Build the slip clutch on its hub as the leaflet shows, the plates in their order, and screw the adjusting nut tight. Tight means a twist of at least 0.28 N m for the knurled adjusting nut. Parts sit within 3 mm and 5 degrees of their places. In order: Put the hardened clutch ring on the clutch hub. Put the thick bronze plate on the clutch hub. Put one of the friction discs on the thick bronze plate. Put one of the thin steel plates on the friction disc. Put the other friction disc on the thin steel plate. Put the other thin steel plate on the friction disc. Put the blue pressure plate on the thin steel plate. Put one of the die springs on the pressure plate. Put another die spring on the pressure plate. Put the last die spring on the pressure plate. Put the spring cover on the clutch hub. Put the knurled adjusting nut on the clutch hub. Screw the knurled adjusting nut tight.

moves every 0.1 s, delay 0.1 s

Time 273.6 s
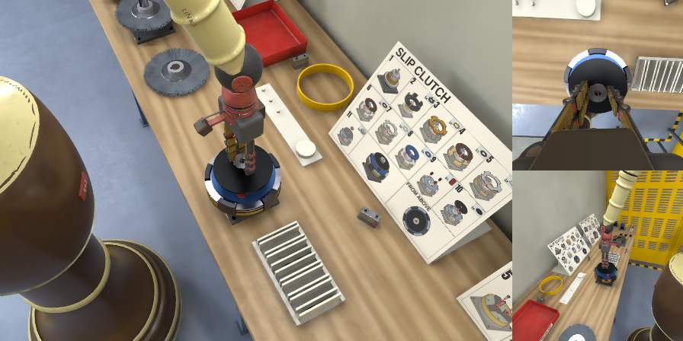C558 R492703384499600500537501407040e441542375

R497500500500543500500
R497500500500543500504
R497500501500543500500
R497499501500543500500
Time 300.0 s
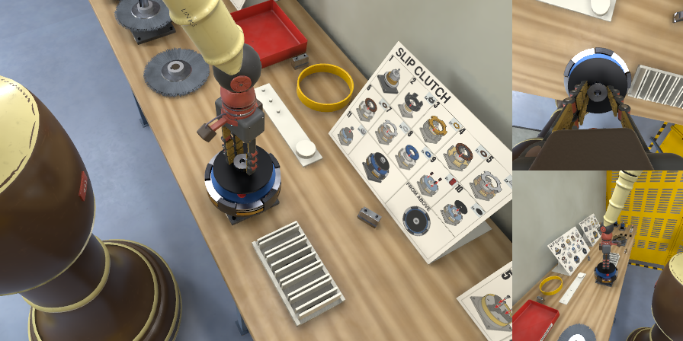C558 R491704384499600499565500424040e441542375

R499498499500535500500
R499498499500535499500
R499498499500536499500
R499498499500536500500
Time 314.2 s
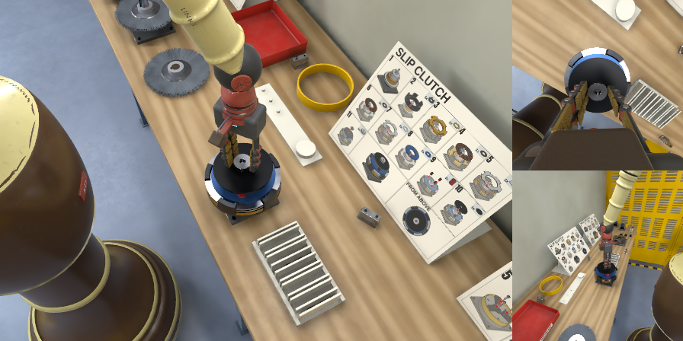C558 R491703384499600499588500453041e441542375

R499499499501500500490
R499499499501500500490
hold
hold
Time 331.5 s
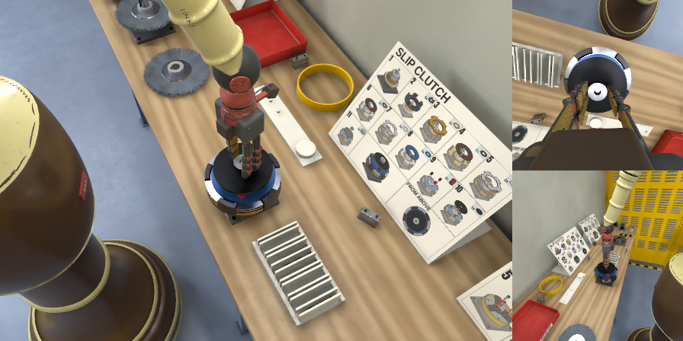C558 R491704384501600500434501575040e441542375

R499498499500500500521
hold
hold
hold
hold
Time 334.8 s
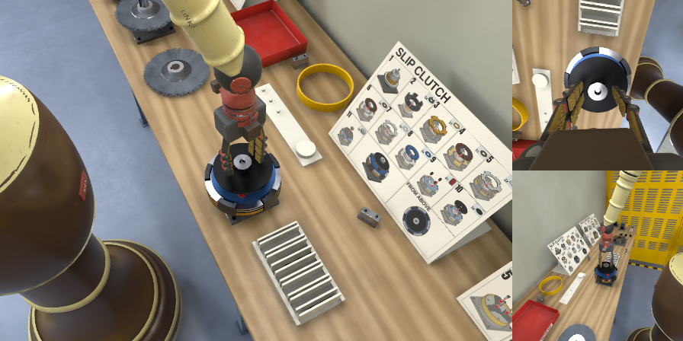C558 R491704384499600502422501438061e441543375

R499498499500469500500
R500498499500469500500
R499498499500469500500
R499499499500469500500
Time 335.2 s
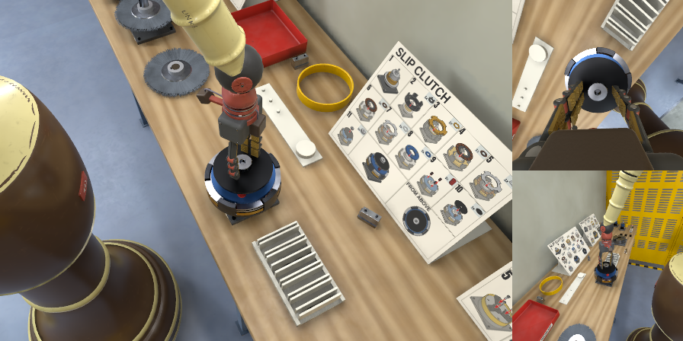C558 R491704384499600501458500409061e441543375

R499498498500469499500
R499498498501469500500
R498498499501469500500
R499499499500469500500
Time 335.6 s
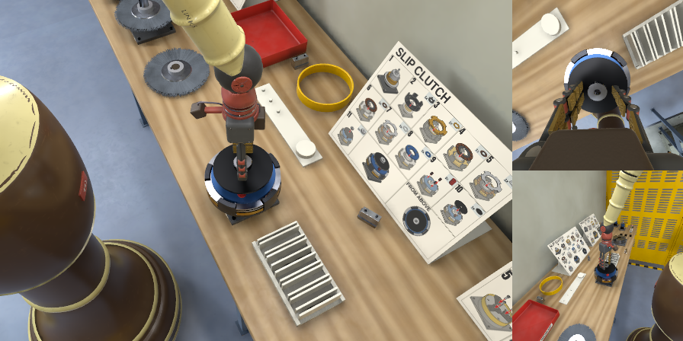C558 R491704384498600501504501400061e441543375

R499499500500470500500
R499498500500470500500
R499498499500469499500
R499498498500476499500
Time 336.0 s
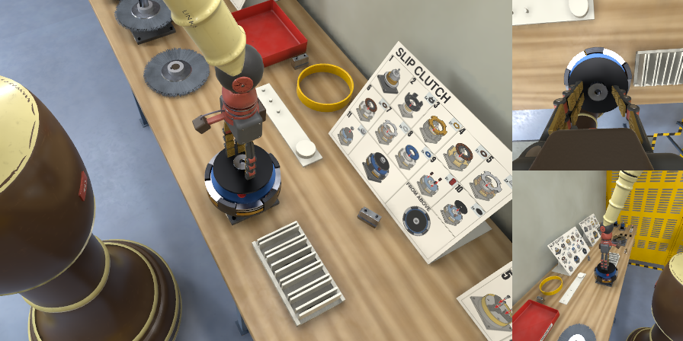C558 R491704384498600500553501415061e441543375

R499498499500488500500
hold
hold
hold
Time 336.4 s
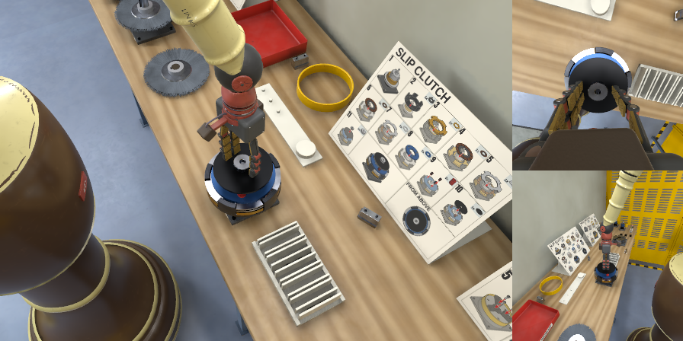C558 R491704384498600499566501425061e441543375

R499499498
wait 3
R499498499500500500460
R499498499500500500460
R499498499500500500460
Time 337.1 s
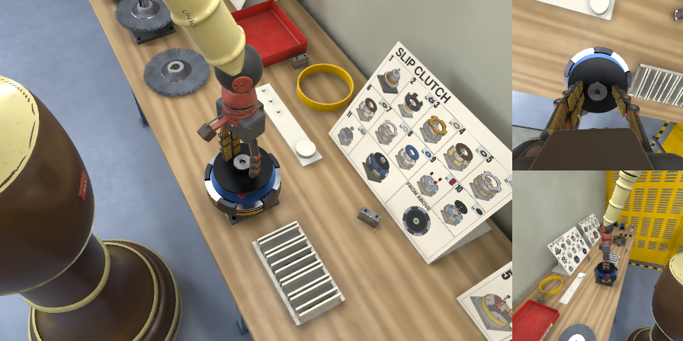C558 R491704384498600499566501425061e441543375

hold
R499498499500500500460
R499498499500500500460
R499499499500500500490
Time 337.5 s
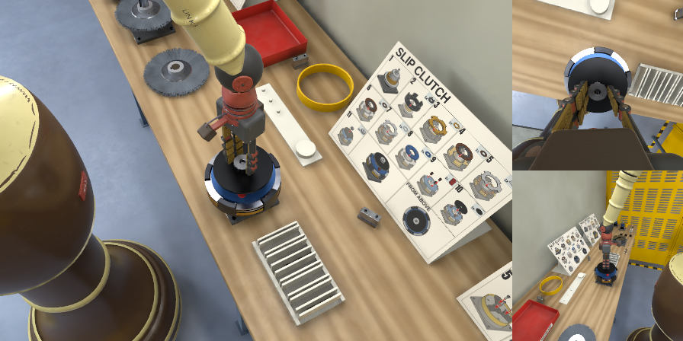C558 R491704384498600499566501425041e441543375

R499499499500500500490
R499499499501500500490
hold
hold
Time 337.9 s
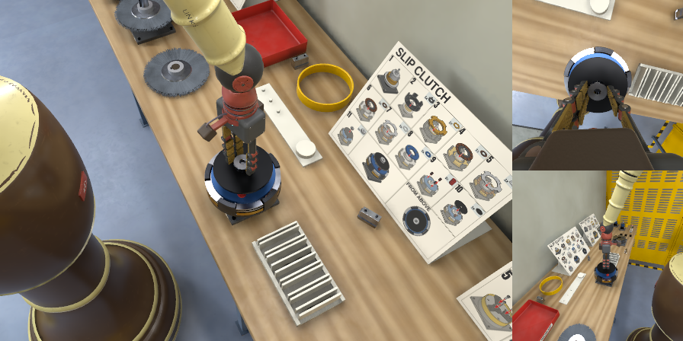C558 R491704384498600499566501425040e441543375

R499499499500500500500
hold
hold
R499498499
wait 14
R499498499500509500500
R499498499500525500500
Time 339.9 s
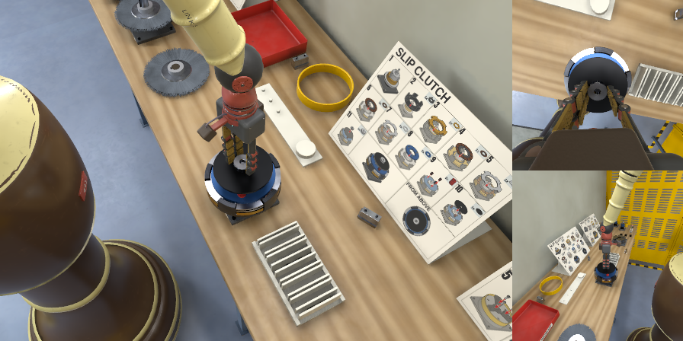C558 R491704384498600499565501424040e441543375

R499498499500537500500
R499498499500540500500
R499498499500540500500
R499498499500540500500
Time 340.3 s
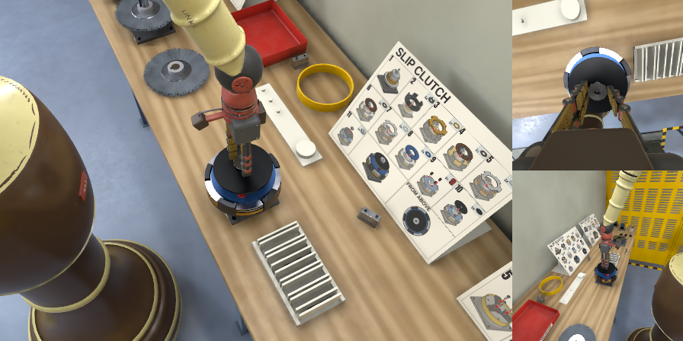C558 R491704384498600500525501403040e441543375

R499498499500540500500
R499498499500540500500
R499498499500540500500
R499498499499540500500
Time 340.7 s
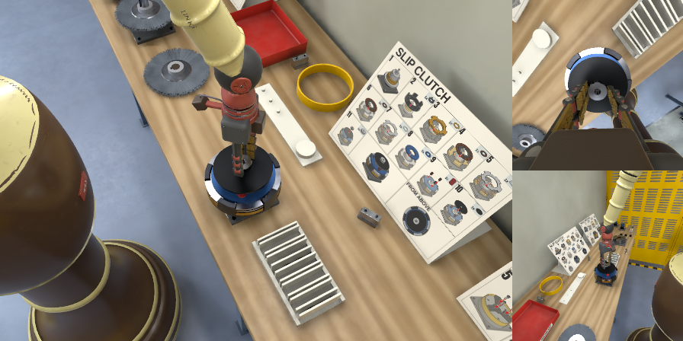C558 R491704384499600501466501406040e441543375

R499498499499540500500
R499498499500540500500
R499498499500540500500
R499498499500540500500
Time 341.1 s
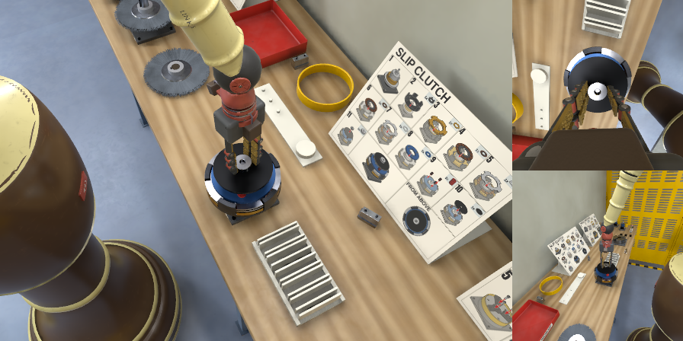C558 R491704384500600502419501442040e441543375

R499498499500540500500
R499498499500540500500
R499498499500540500500
R499498499500540500500
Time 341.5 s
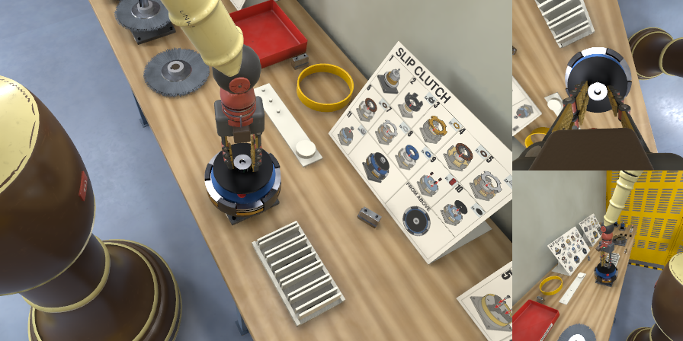C558 R491704384501600502400501497040e441543375

R499498499500540500500
R499498499500540500500
R499498499500540500500
R499498499500531500500
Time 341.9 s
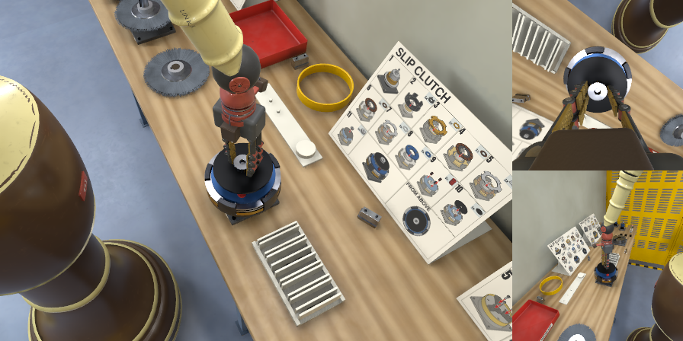C558 R491704384501600501416501554040e441542375

R499498499500515500500
hold
hold
R499498499500500500521
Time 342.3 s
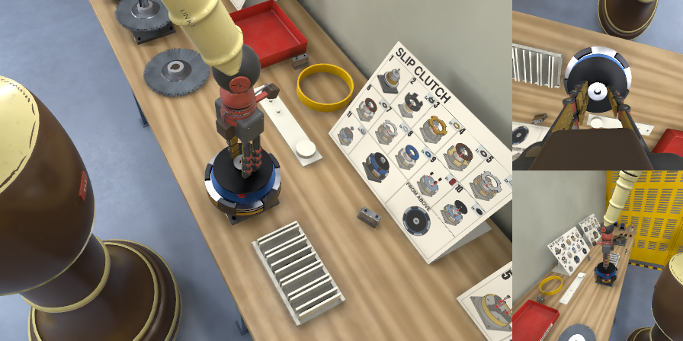C558 R491704384502600501434501575040e441542375

hold
hold
hold
hold
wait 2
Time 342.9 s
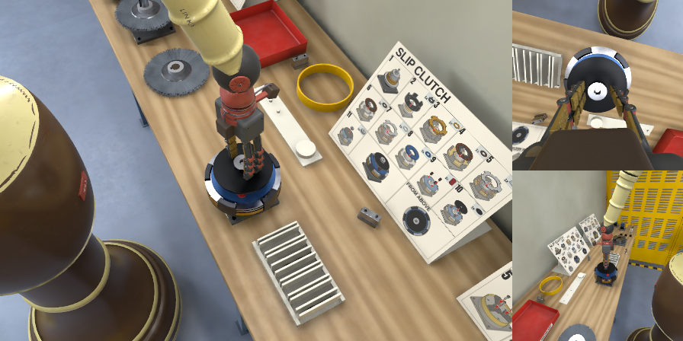C558 R491704384502600500434501575058e441542375

hold
hold
hold
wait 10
R499499499500493500500
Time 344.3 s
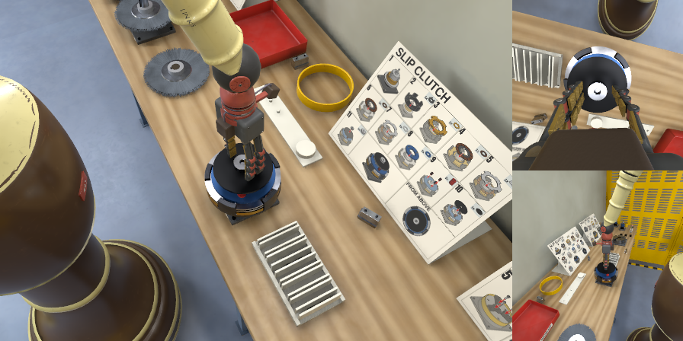C558 R491704384502600500434501575061e441542375

R499499499500481500500
R499498499500472500500
R499498498500469500500
R499498498501469500500
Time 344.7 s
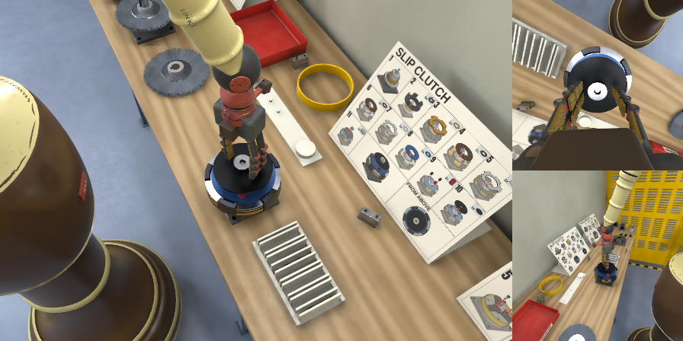C558 R491704384501600501415501552061e441543375

R499499499501469500500
R499499499500469500500
R499498499500469500500
R499498499500469500500
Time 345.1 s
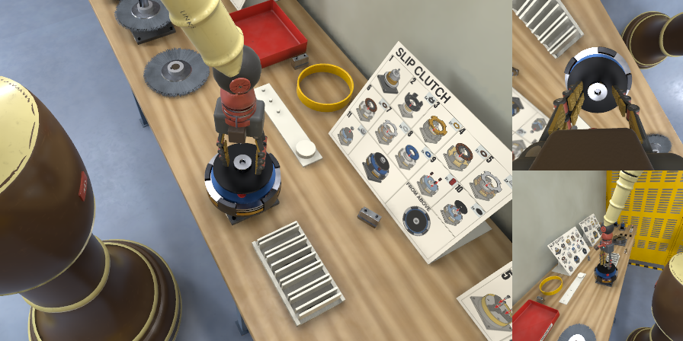C558 R491704384500600502400500502061e441543375

R499498498500469500500
R499498498500469500500
R500498499501469500500
R500499499501469500500
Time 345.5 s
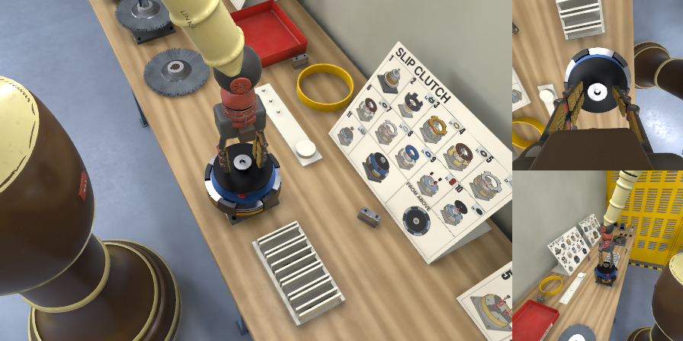C558 R491704384500600502407500462061e441543375

R499499499500470500500
R498498499500470500500
R499498499500469500500
R499498499500469500500
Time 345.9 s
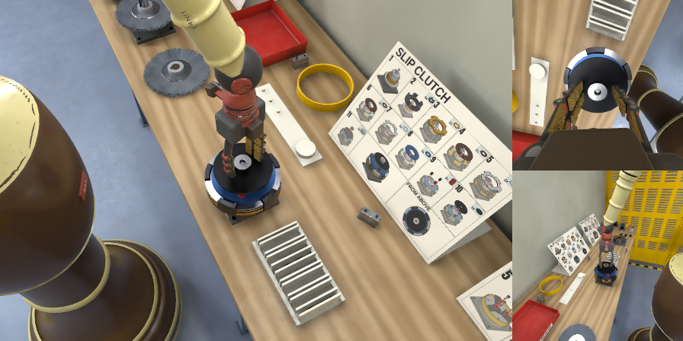C558 R491704384499600502434500425061e441543375

R499499499500469500500
R499498499500469499500
R499498499500469500500
R499498499500469500500
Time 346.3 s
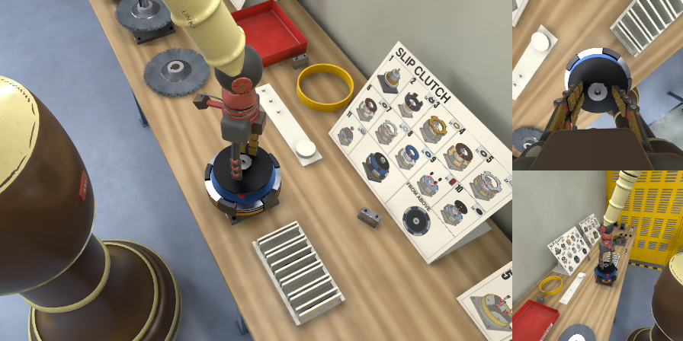C558 R491704384498600501480500402061e441543375

R499499499501469500500
R499499499501469500500
R499498498500469500500
R499498499500470500500
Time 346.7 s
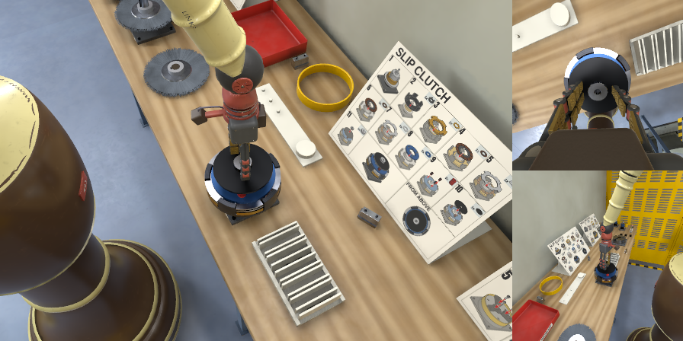C558 R491704384498600501521501402061e441543375

R499498499500470500500
R499499499500469499500
R499499499500476499500
R499498499500488500500
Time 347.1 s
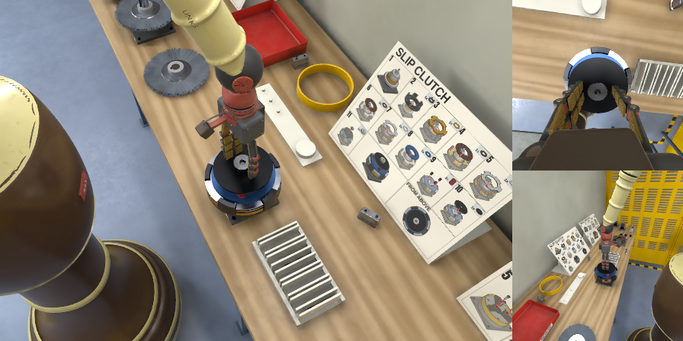C558 R491704384498600499564501423061e441543375

hold
hold
R499499499
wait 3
R499498499500500500460
R499498499500500500460
R499498499500500500460
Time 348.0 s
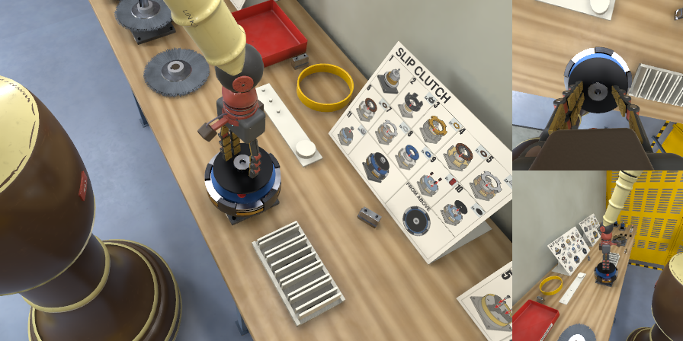C558 R491704384498600499566501425061e441543375

hold
R499499499500500500460
R499499499500500500460
R499499499501500500460
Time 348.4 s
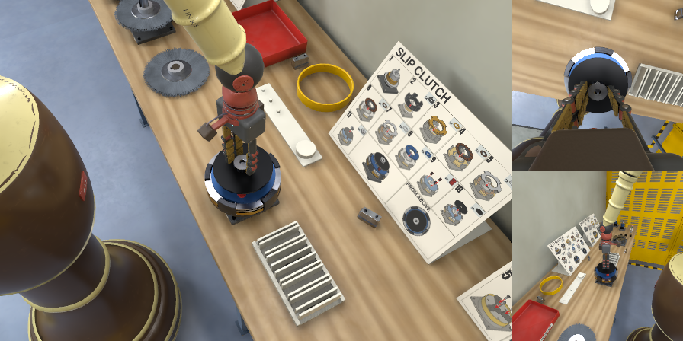C558 R491704384498600499566501425041e441543375

hold
hold
R499499499500500500500
hold
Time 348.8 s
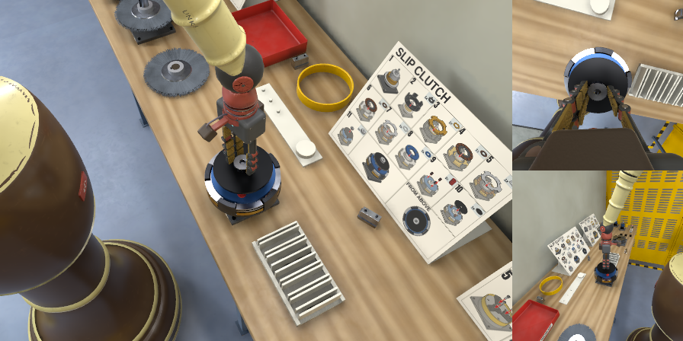C558 R491704384498600500566501425040e441543375

hold
hold
R499498499
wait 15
R499498499500509500500
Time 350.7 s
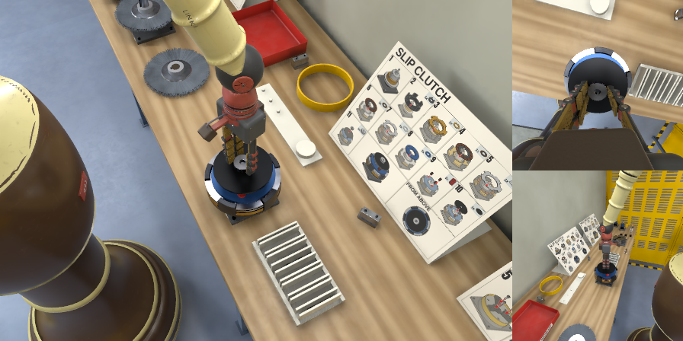C558 R491704384498600499566501425040e441543375

R499498499500525500500
R499498499500536500500
R499498499500540500500
R499498499500540500500
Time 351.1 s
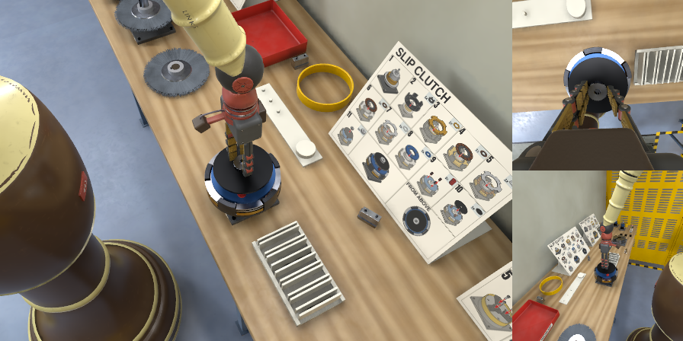C558 R491704384498600500525501403040e441543375

R499498499500540500500
R499498499500540500500
R499498499500540500500
R499498499500540500500
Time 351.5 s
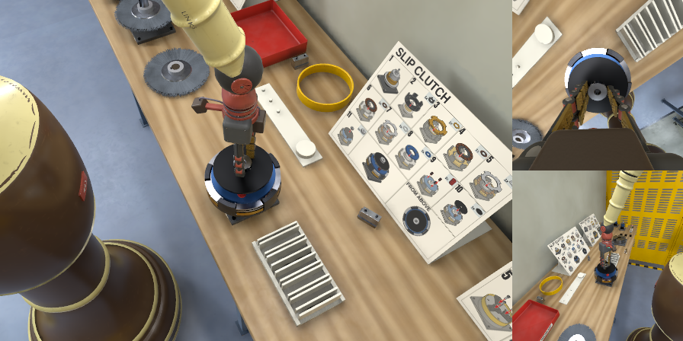C558 R491704384499600502466501406040e441543375

R499498499500540500500
R499498499500540500500
R499498499500540500500
R499498499500540500500
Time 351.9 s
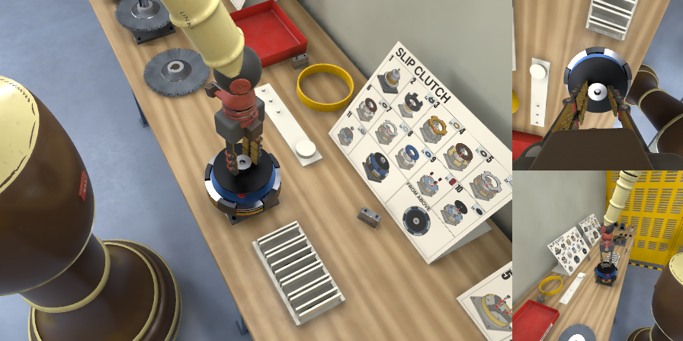C558 R491704384500600502424501435040e441543375

R499498499500540500500
R499498499500540500500
R499498499500540500500
R499498499500540500500
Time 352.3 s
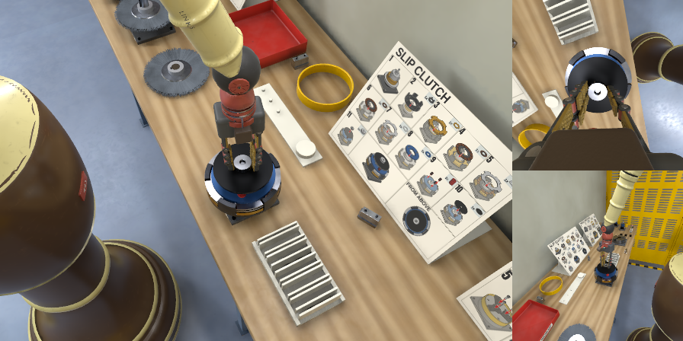C558 R491704384501600502401501489040e441543375

R499498499500540501500
R499498499500540501500
R499498499500540500500
R499498499500540500500
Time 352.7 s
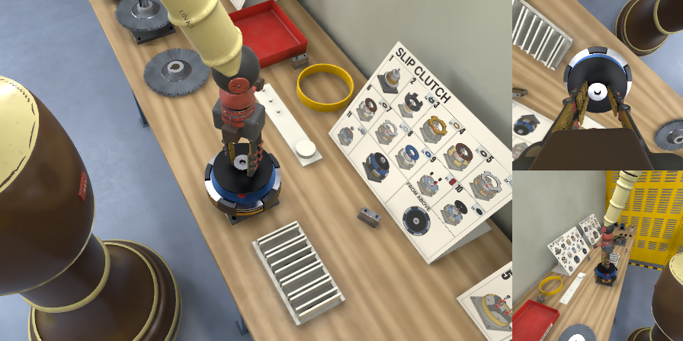C558 R491704384502600501416501554040e441542375

R499498499500531500500
R499498499500516500500
hold
hold
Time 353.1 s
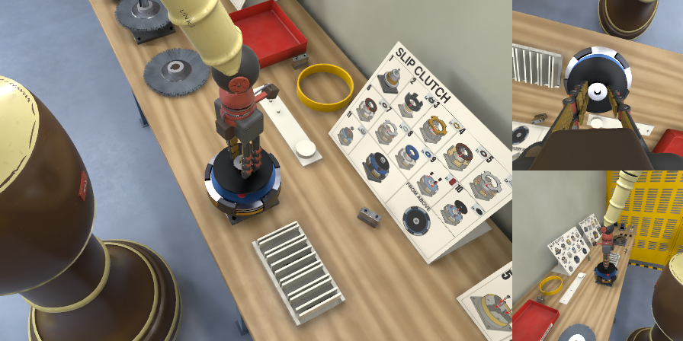C558 R491704384502600500435501576040e441542375

R499498499500500500521
hold
hold
hold
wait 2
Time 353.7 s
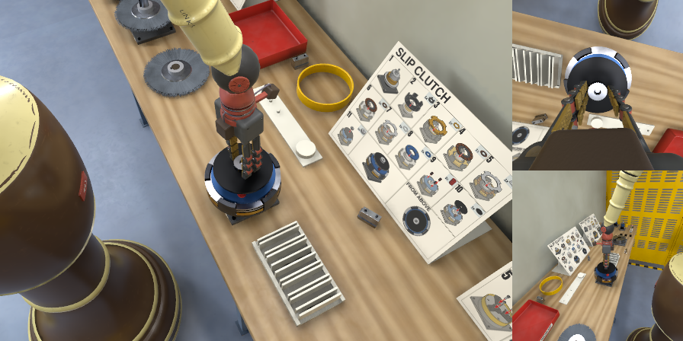C558 R491704384502600500435501576052e441542375

hold
hold
hold
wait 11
R499499499500493500500
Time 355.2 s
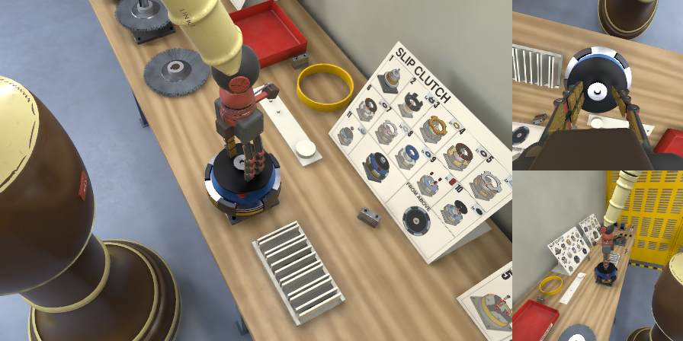C558 R491704384502600500435501576061e441542375

R499499499500481500500
R499498499500472500500
R499498499501469500500
R499498498501469500500
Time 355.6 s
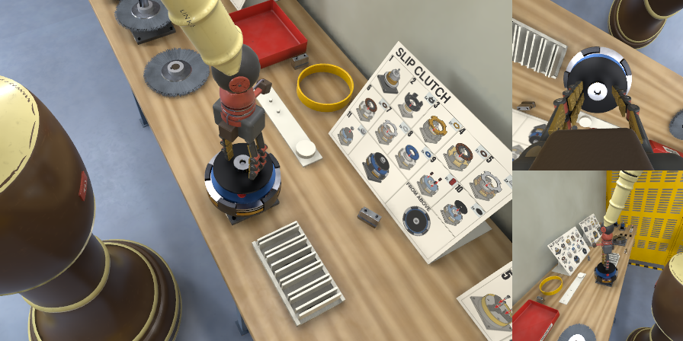C558 R491704384502600501415501553061e441543375

R499499498500469500500
R500498499500469500500
R499498500500469500500
R499498499500469500500
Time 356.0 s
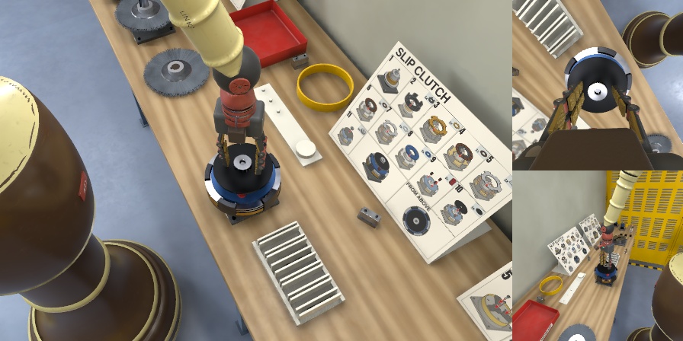C558 R491704384501600502400501509061e441543375

R499499499500469500500
R500499498500469500500
R500499499501469500500
R499498499501469500500
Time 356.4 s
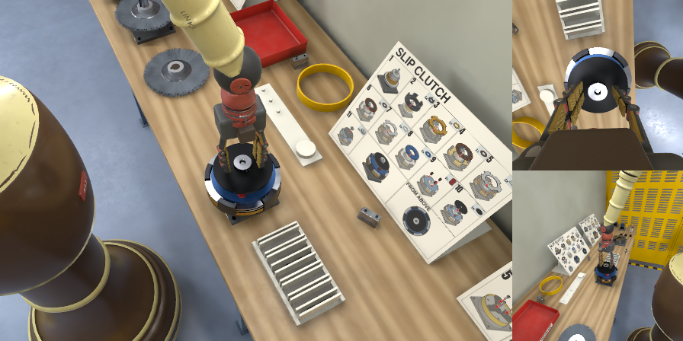C558 R491704384500600502407500463061e441543375

R499498499500470500500
R499498499500469499500
R499498499500469500500
R499498498500469500500
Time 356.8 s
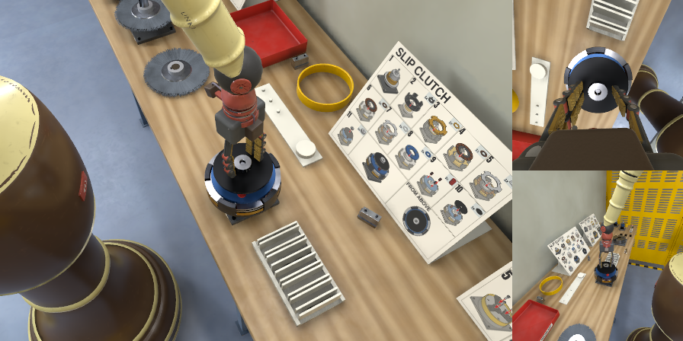C558 R491704384499600502434501425061e441543375

R499498499500469500500
R499499499500469500500
R499499499500470500500
R499498499500470500500
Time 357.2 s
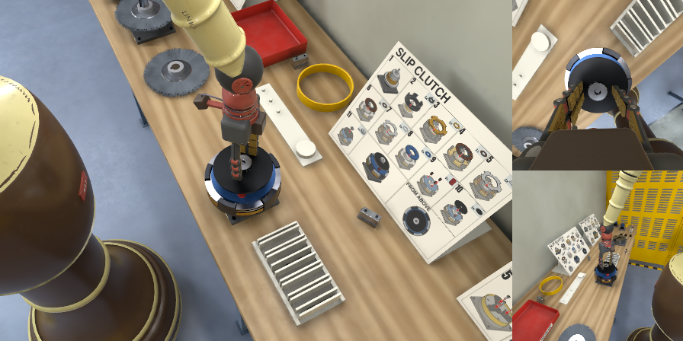C558 R491704384498600501480501402061e441543375

R499498499501469500500
R499498499501469500500
R499499498500469500500
R499499499500469500500
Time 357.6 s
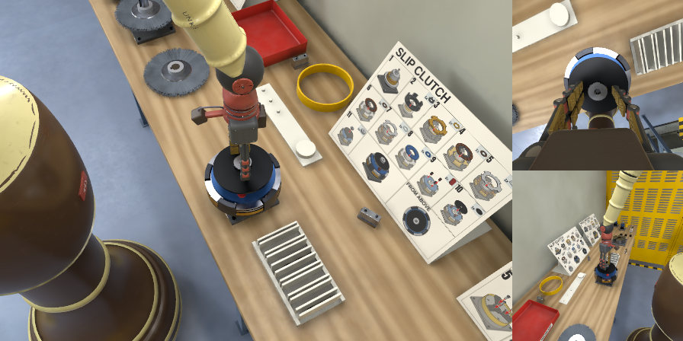C558 R491704384497600501526501403061e441543375

R499498499500469500500
R499498499500469499500
R499498499500476499500
R499499499500489500500
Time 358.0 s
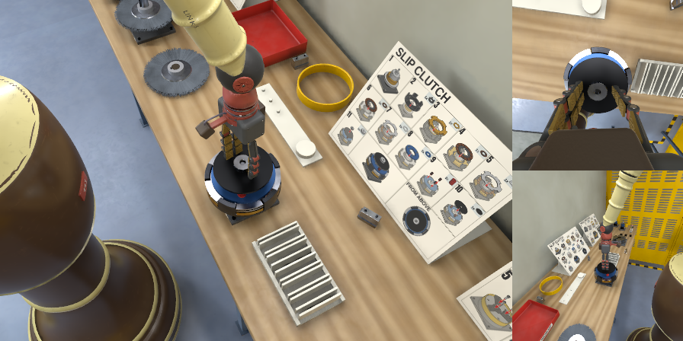C558 R491704384498600499561501421061e441543375

hold
hold
R499498499
hold
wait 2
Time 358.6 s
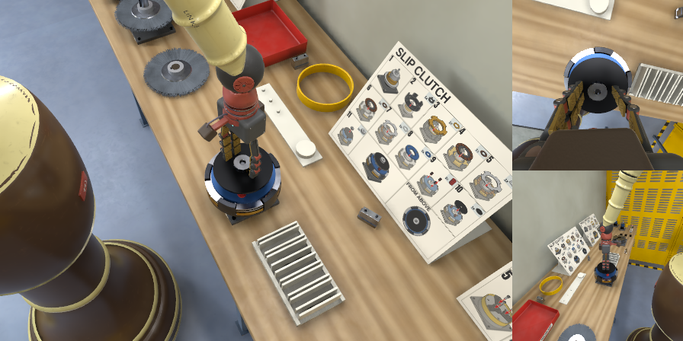C558 R491704384498600499565501424061e441543375

R499498499500500500460
R499498499500500500460
R499499499500500500460
hold
R499498499500500500460
R499498499501500500460
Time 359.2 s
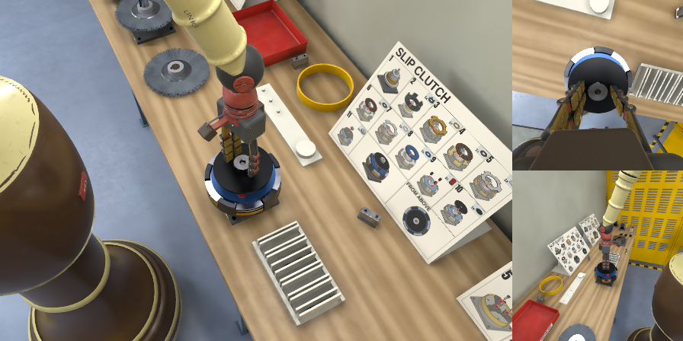C558 R491704384497600499565501424049e441543375

R499498499501500500460
R499498499500500500490
R499498499500500500490
R499498499500500500490
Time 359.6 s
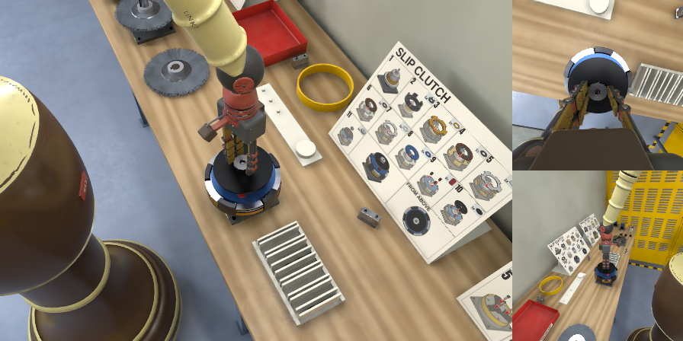C558 R491704384497600499565501424041e441543375

hold
hold
hold
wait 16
R499498499500509499500
